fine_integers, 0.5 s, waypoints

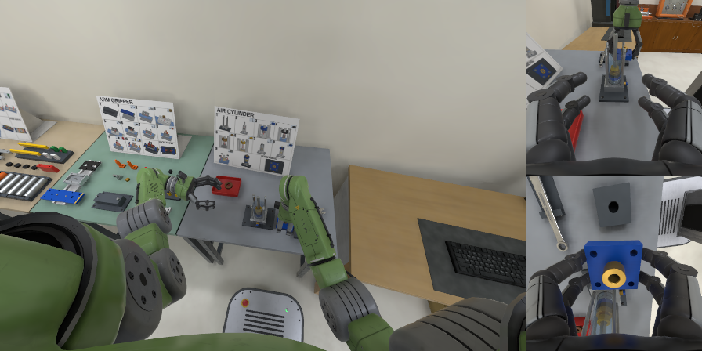R 422 -35 89, 1 0 -100, -99 11 0, 62, tips 18 -39 146, 18 39 146, -18 39 146, -18 -39 146. L 461 259 160, 0 -97 -26, -100 0 0, 72, tips 18 44 147, 18 -44 147, -18 -43 147, -18 44 146. Base. Camera 105 12 828, 58 8 -81, 14 -99 0
42173,-3481,8851,-20893,23383,-18,6188,1847,-3915,14622,1842,3873,14639,-1842,3888,14631,-1842,-3907,14645,46087,25859,15981,13964,-13972,10753,7223,1842,4401,14658,1842,-4421,14673,-1842,-4340,14689,-1842,4434,14637,0,0,0

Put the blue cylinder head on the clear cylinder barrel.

42562,-2326,18285,-12886,28678,3,4678,1847,-2016,14222,1842,1072,13940,-1842,1087,13931,-1842,-1019,13947,46107,25868,15966,13971,-13974,10751,7192,1842,4387,14658,1842,-4432,14673,-1842,-4372,14690,-1842,4394,14716,-1,5,2
